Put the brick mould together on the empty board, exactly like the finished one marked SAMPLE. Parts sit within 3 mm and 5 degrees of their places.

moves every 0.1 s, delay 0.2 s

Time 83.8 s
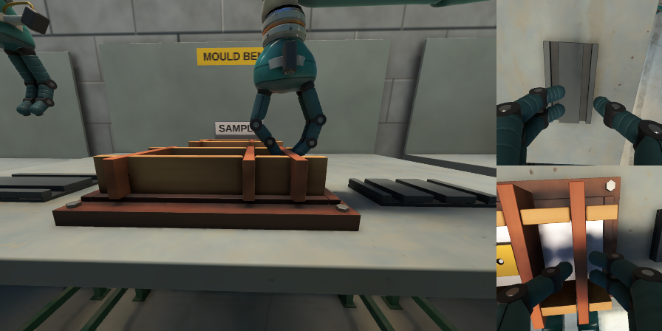C512 R512503319507600500600493497024t500480645i512521647m488521647e580452301 L400488323500600500496500400031t500525645i512476647m488476647e365447259

R531472495t500499500
R539474493499500502500
R542476493500500502500
R544478493500500502500
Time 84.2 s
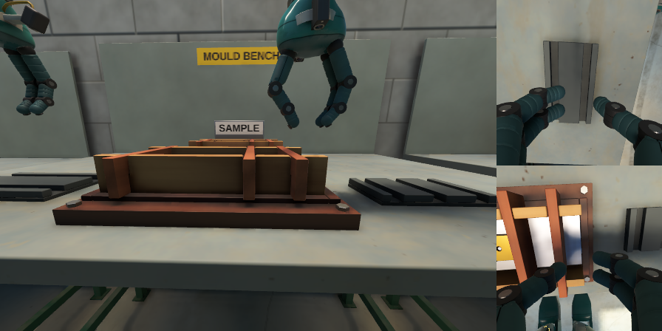C512 R521492318505600500600495497029t500477645i512523647m488523647e586447297 L400488323500600500496500400031t500525645i512476647m488476647e365447259

R543478493500500502500
R538481494500500502500
R532484495
R522489496499500501500
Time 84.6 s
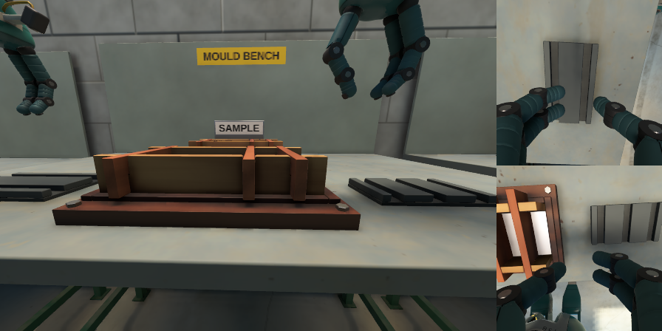C512 R542482314501600501600499496029t500477645i512523647m488523647e606444283 L400488323500600500496500400031t500525645i512476647m488476647e365447259

R513493498e509496489
R507497499
R502499500
hold
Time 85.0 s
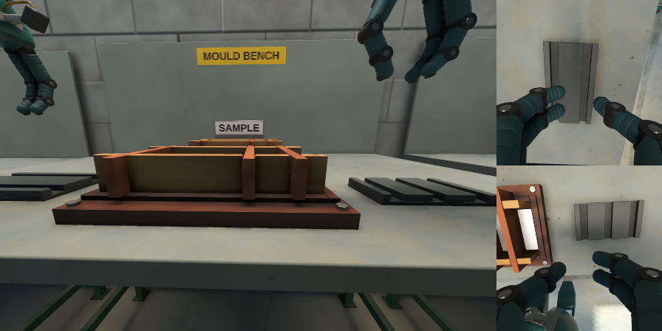C512 R548478313500600500600500497029t500477645i512523647m488523647e610442278 L400488323500600500496500400031t500525645i512476647m488476647e365447260

hold
hold
hold
hold
